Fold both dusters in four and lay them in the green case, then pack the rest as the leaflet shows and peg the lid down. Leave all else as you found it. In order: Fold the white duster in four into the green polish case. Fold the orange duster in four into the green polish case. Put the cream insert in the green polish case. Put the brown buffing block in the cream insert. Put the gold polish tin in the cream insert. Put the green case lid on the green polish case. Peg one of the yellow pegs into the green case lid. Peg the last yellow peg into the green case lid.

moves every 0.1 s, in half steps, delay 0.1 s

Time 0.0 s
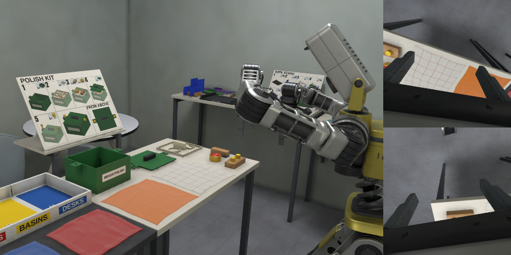C516 R603614619500600500456500410110e645575675 L554592574500600500456500410110e547552503

hold
R500494500 L500494500
R500480500e500482500 L500480500e500482500
R500464500e500464500 L500464500e500464500
R500454500e500454500 L500454500e500454500
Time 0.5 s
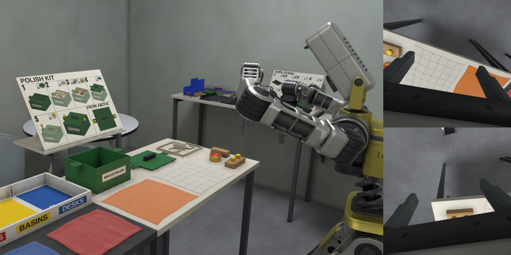C516 R603610619500600500456500410110e645574675 L554589574500600500456500410110e547551503

R500458500e500456500 L500456500e500456500
R500466500e500464500 L500466500e500462500
R500484500 L500484500
hold
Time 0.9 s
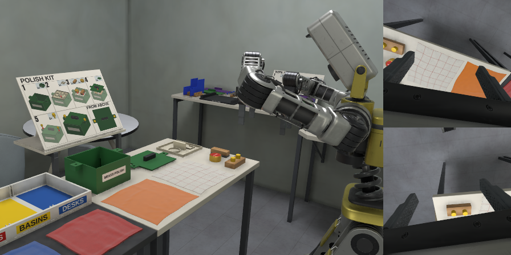C516 R603602619500600500456500410110e645565675 L554581574500600500456500410110e547541503

hold
hold
hold
hold
B500500505
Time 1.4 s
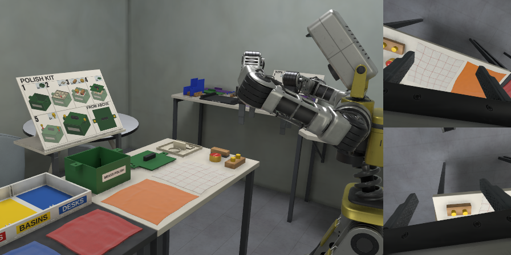C516 R603602619500600500456500410110e645564675 L554581574500600500456500410110e547541503

B500500516
B500500529
L500500498 B500500541
B500500552
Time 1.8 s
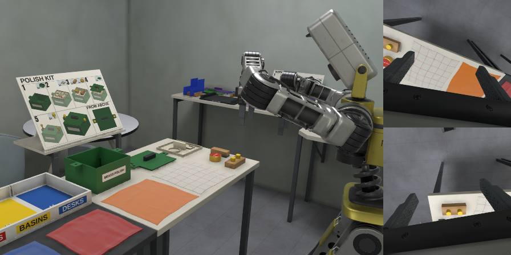C516 R599602616500600500461500408110e639564675 L553581568500600500461500408110e549541499

R500500498 L500500498 B500500561
B500500568
B500500573
B500500577
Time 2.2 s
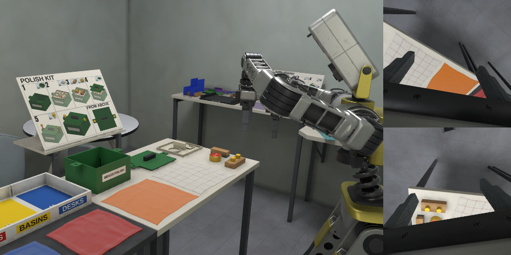C516 R588602605500600500479500402110e617564671 L551581549500600500479500402110e560541481

B500500578
B500500577
B500500574
B500500570
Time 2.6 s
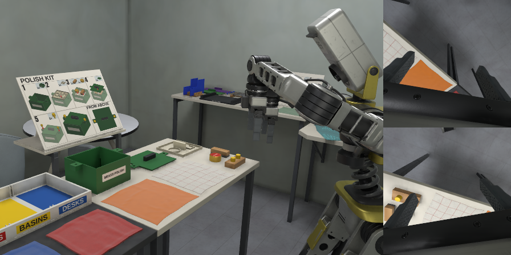C516 R577602588500600500502500400110e590564659 L554581526500600500502500400110e578541462

B500500563
B500500554
B500500543
B500500532
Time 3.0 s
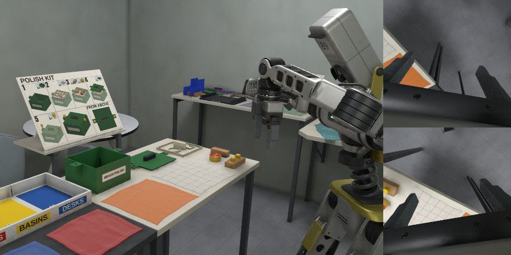C516 R571602573500600500521500402110e568564643 L560581507500600500521500402110e598541448

L500500502 B500500520
B501500508
R500500502 B509500501
L498500502 B523500499
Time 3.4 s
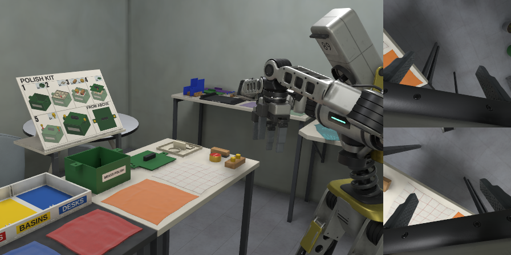C516 R569602570500600500524500403110e564564640 L561581504500600500524500403110e602541446

B538500500
B549500500
B557500500
B560500501
